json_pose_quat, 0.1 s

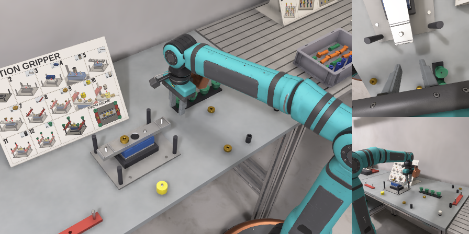R 547 97 120, -1 1 -100, 100 3 0, 38. Base. Camera -172 696 1031, 54 -45 -72, -60 -80 4
{"arm": {"position": [0.547, 0.097, 0.120], "rotation": [0.006, -0.695, -0.719, -0.002], "gripper": 0.038}, "base": [0.000, 0.000, 0.000]}

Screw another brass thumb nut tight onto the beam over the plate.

{"arm": {"position": [0.549, 0.048, 0.099], "rotation": [0.002, -0.620, -0.785, 0.000]}}
